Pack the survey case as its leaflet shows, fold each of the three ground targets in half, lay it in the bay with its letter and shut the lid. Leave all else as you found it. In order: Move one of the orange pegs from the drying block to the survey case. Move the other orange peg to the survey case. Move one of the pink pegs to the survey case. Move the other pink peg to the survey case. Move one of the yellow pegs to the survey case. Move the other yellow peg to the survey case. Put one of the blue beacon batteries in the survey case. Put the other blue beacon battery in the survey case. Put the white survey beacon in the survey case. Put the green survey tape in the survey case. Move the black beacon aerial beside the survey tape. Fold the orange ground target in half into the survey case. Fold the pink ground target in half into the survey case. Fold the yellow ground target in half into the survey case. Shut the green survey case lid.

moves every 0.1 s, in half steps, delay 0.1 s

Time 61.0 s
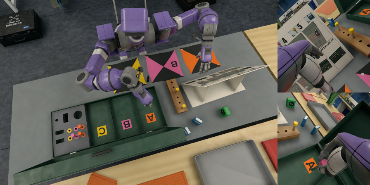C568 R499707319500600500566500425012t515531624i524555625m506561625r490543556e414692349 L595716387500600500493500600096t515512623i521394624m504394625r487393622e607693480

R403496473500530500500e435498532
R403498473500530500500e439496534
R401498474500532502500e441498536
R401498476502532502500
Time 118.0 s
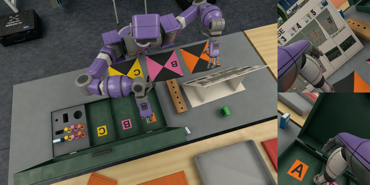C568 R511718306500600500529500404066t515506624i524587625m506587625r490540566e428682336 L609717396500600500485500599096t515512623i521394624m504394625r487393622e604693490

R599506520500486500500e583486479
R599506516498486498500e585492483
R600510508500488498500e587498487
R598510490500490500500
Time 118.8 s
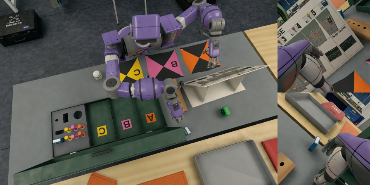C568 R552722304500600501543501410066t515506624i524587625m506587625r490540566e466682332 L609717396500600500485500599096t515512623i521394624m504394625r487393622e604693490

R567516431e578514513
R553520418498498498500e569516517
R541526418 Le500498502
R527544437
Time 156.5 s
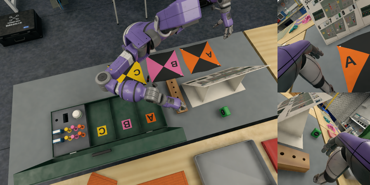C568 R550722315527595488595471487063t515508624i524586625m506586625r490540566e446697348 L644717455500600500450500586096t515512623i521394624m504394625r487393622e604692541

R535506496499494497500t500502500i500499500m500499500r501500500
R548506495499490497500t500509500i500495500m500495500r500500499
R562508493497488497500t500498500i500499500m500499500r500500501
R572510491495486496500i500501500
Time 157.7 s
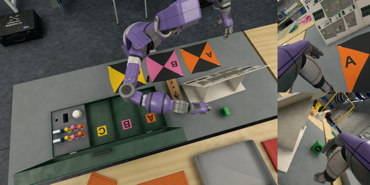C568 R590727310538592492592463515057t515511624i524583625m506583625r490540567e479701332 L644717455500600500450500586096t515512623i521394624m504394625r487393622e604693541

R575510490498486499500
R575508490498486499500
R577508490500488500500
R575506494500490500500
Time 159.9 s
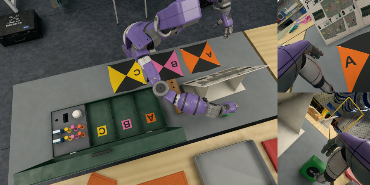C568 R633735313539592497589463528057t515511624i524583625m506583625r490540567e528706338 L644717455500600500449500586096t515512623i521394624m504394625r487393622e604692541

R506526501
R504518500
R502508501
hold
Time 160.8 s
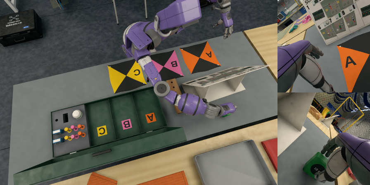C568 R634740313539592497589463528049t515515624i524579625m507578625r490540567e529708339 L644717455500600500450500586096t515512623i521394624m504394625r487393622e604692541

Rt500504500i500495500m500495500
Rt499504500i500495500m500495500
Rt499504500i500495500m500495500
Rt500504500i500495500m500495500
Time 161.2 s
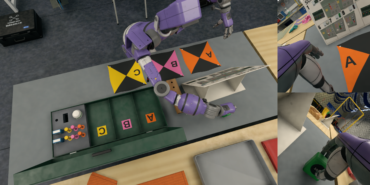C568 R634739313539592497589463528039t515519624i524573625m506573625r490540567e529708339 L644717455500600500450500586096t515512623i521394624m504394625r487393622e604692541

Rt500504500i500495500m500495500
Rt500505500i500495500m500495500
Rt500505500i500495500m500495500
Rt500505500i500495500m500495500
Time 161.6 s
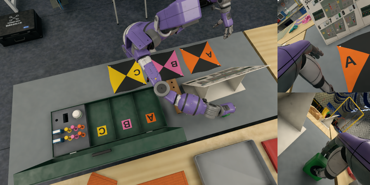C568 R634739313539592497589463528029t515523625i524568626m506567626r490540567e529708339 L644717455500600500450500586096t515512623i521394624m504394625r487393622e604692541

Rt501507498i500497499m500497498r500500499
Rt501515496i499494498m499494497r500500497
Rt502521494i499491497m499492496
Rr500500497
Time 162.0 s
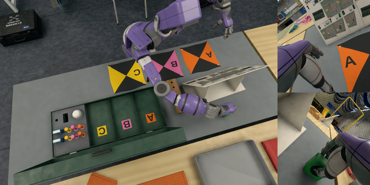C568 R633740313539592497589463528026t515525624i524567625m506566625r490540564e529708339 L644717455500600500450500586096t515512623i521394624m504394625r487393622e604692541

Ri499490497m500490496r500500497
Rm500490497r500500497
Rr500500497
hold
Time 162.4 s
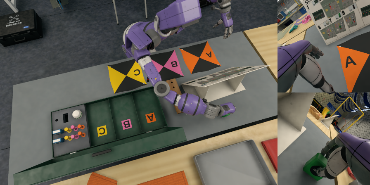C568 R633740313539592497589463528026t515525624i524566625m506566625r490540560e529708339 L644717455500600500450500586096t515512623i521394624m504394625r487393622e604692541

R498492499r500501497
R495480498
R489462495
R477454492t501521494r500501498e480472487
R456458485e458476481
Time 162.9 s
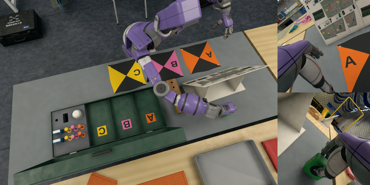C568 R632736313539592497589463528026t515525624i524566625m506565625r490541558e528706338 L644717455500600500450500586096t515512623i521394624m504394625r487393622e604692541

R435470478e438488477
R424484475e429498477
R424490479e428502481
R424490488500504500500e420500484
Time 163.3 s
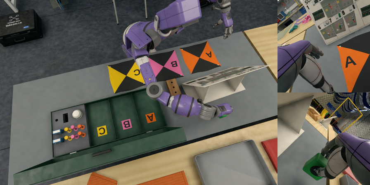C568 R619729308539592496589463528026t515525624i524566625m506565625r490542556e512703333 L644717455500600500450500586096t515512623i521394624m504394625r487393622e604692541

R422488498500510500500e410496486
R421486504502514501500e405490493
R423488510502514501500
R420488512500516500500
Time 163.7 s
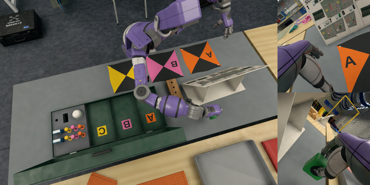C568 R602727308539592494591463521026t515525624i524566625m506565625r490542556e492702331 L644717455500600500450500586096t515512623i521394624m504394625r487393622e604692541

R419490514500516500500
R417490513502514501500
R417492513502512501500
R417490513500510500500
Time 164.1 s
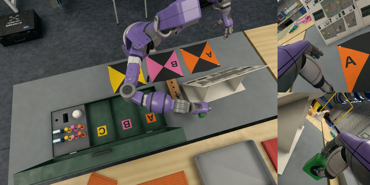C568 R587725310538592490592463512026t515525624i524566625m506565625r490542556e478701333 L644717455500600500450500586096t515512623i521394624m504394625r487393622e604692541

R419490514500510500500
R419492514502510501500
R420494517502510501500
R418492516502508501500
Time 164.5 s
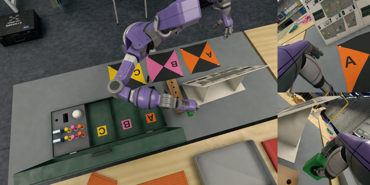C568 R570723313537592487593463504026t515525624i524566625m506565625r490542556e461700339 L644717455500600500450500586096t515512623i521394624m504394625r487393622e604692541

R422490513500508500500
R424492514500508500500
R425494517502506501500
R423496520
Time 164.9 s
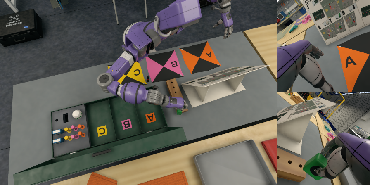C568 R551722316537592484593463498026t515525624i524566625m506565625r490542556e442697352 L644717455500600500450500586096t515512623i521394624m504394625r487393622e604692541

R424498523
R426500524499500502500e445498563
R427498522e452502564
R432498520e461504559
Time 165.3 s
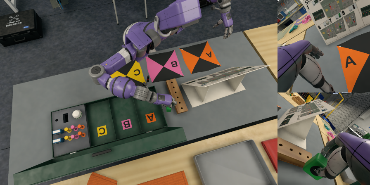C568 R537721320536592484593463497026t515525624i524566625m506565625r490542556e433696361 L644717455500600500450500586096t515512623i521394624m504394625r487393622e604692541

R443498516
R458500512
R473500507
R485500504
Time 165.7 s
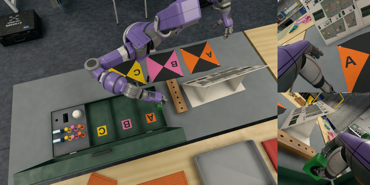C568 R524721324536592483593463497026t515525624i524566625m506565625r490542556e426697373 L644717455500600500450500586096t515512623i521394624m504394625r487393622e604692541

Rt503521494r500501500
R500500500
hold
B500500499
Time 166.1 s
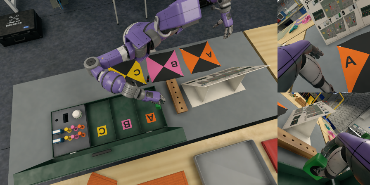C568 R523721324536592484593463497026t515525624i524566625m506565625r490543556e425697374 L644717455500600500450500586096t515512623i521394624m504394625r487393622e604692541

B498499492
B494496479
B489493463
B485491449
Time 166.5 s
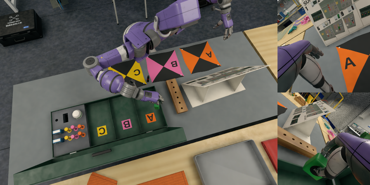C568 R519722324535592483593464495026t516525624i524566625m506565625r490543556e422697377 L643717452500600500452500588096t515512623i521394624m504394625r487393622e605692539

B481490438
B479489431
B478489428
B479489427
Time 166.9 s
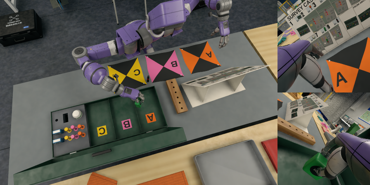C568 R483721331531592476590463476026t516525624i524566625m506565625r490543556e396697404 L630717431500600500470500595096t515512623i521394624m504394625r487393622e611692522

B479489429
B481490436
B484491446
B489493459
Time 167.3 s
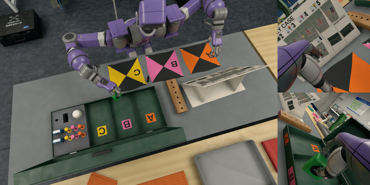C568 R450721344526592470583463459026t516525624i524566625m506565625r490543556e380697432 L613717413500600500489500599096t515512623i521394624m504394625r487393622e613692507

B493496475
B497499490
hold
hold
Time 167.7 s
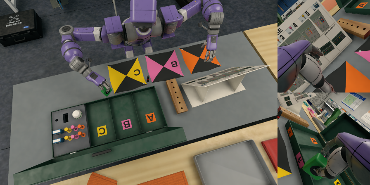C568 R440721349524592469581463454026t516525624i524566625m506565625r490543556e377697439 L608717408500600500496500600096t515512623i521394624m504394625r487393622e613692503

hold
hold
hold
Rt501521494i498491498
hold
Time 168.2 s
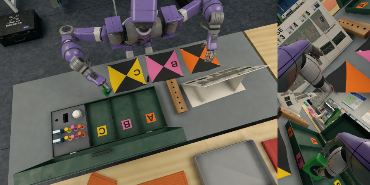C568 R441721349524592469581463454026t516525624i524566625m506565625r490543556e377697438 L608717408500600500496500600096t515512623i521394624m504394625r487393622e613692503

hold
R494498496500504500500
R488498493500510500500
R479496485500516500500
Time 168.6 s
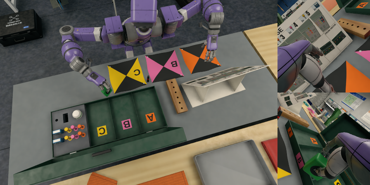C568 R440721348523592469580463452026t515525624i523566625m506565625r490543556e377696439 L608717408500600500496500600096t515512623i521394624m504394625r487393622e613692503

R473496480500522500500
R462494474498528500500
R454492471498534500500
R452494469500536500500
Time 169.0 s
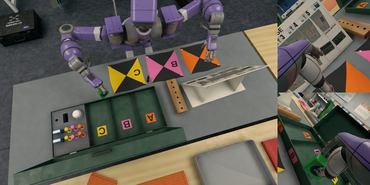C568 R434721344519592465572463441026t515525624i523566625m506565625r490543556e377695440 L608717408500600500496500600096t515512623i521394624m504394625r487393622e613692503

R454494467500536500500
R454494467500536500500
R454494469498536500500
R454494471498536500500e500496496
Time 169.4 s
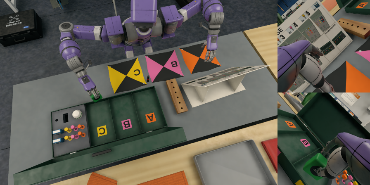C568 R423720336508592462552463423026t515525624i523566625m506565625r490543556e377691441 L608717408500600500496500600096t515512623i521394624m504394625r487393622e613692503

R454492471498536500500
R452492469500536500500
R452494467500534502500
R454494465500536502500
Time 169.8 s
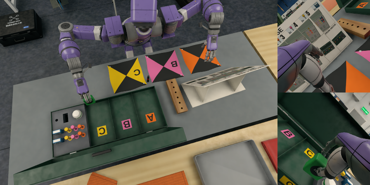C568 R412718330498592461531463412026t515525624i523566625m506565625r490543556e377691438 L608717408500600500496500600096t515512623i521394624m504394625r487393622e613692503

R456494469500536500500
R460496473500536500500
R467498478498536500500
R469500482498536502500
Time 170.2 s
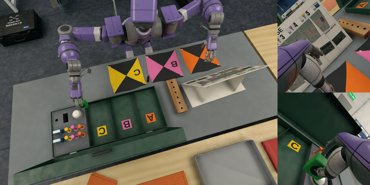C568 R403718323488592463507463407026t515525624i523566625m506565625r490543556e377692432 L608717408500600500496500600096t515512623i521394624m504394625r487393622e613692503

R469500484500536502500t500521494
R469500482500536500500
R469500482500534500500
R469500482500534502500
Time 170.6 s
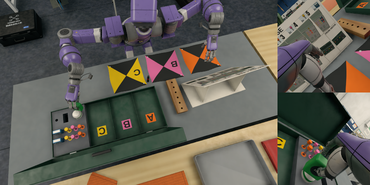C568 R396718320479592466483463409026t514525624i523566625m506565625r490543556e378693425 L608717408500600500496500600096t515512623i521394624m504394625r487393622e613692503

R469500480500536502500
R469500480500536500500
R469500482500536500500
R469500482500536502500
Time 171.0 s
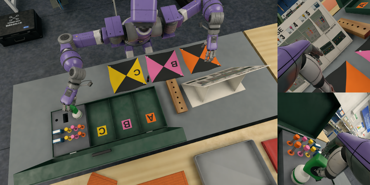C568 R389718316471592473460463416026t514525624i523566625m506565625r490543556e380696416 L608717408500600500496500600096t515512623i521394624m504394625r487393622e613692503

R469500482500536502500
R469500482500536500500
R471500482500534500500
R471498482500534502500
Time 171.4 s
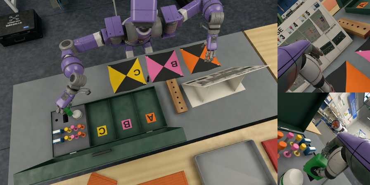C568 R382718313466592481440463429025t514525624i523566625m506565625r490543556e383699406 L608717408500600500496500600096t515512623i521394624m504394625r487393622e613692503

R469498482500536502500
R469500480500536502500t503521494
R468502478500534502500e531504446
R475510482500536500500
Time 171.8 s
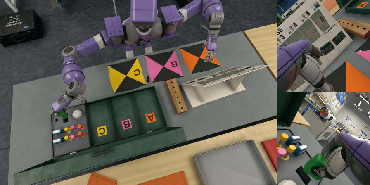C568 R375718309461592491424463446025t514525624i523566625m506565625r490543556e389701395 L608717408500600500496500600096t515512623i521394624m504394625r487393622e613692503

R481518489500536500500
R492530495500530502500
R498536496500526502500
R500530498500518502500
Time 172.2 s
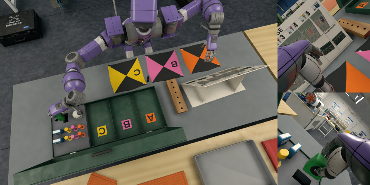C568 R372722307461592500414463464026t515525624i523566625m506565625r490543556e394703388 L608717408500600500496500600096t515512623i521394624m504394625r487393622e613692503

R500520498500512500500
R500510500500506500500
hold
hold
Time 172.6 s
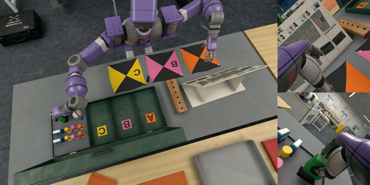C568 R372727307461592504411463473026t515525624i523566625m506565625r490543556e397704385 L608717408500600500496500600096t515512623i521394624m504394625r487393622e613692503

R500498500
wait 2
R498500500500500498500
R498502498502500494500
R498502498503500490500
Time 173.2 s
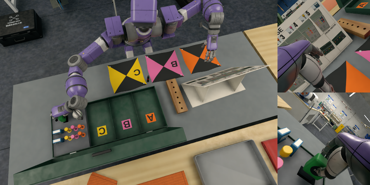C568 R371727307462593504411465472026t515525624i523566625m506565625r490543556e397704385 L608717408500600500496500600096t515512623i521394624m504394625r487393622e613692503

R498502498503498488500
R496502500503498486500
R496502500503500486500
R496502498501500490500
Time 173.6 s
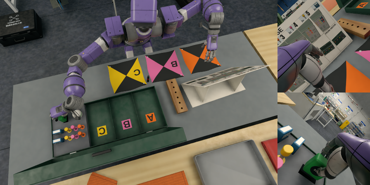C568 R371728307470595506408473471025t515525624i523566625m506565625r490543556e397704384 L608717408500600500496500600096t515512623i521394624m504394625r487393622e613692503

R498502498501498492500
hold
hold
hold
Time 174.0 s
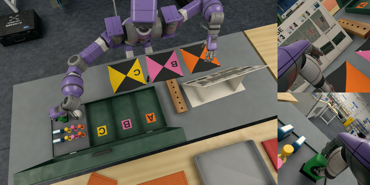C568 R371729306475597507407478470025t515525624i523566625m506565625r490543556e397704384 L608717408500600500496500600096t515512623i521394624m504394625r487393622e613692503

R500502500
R500504500
R500508500
R500512500
R500514500
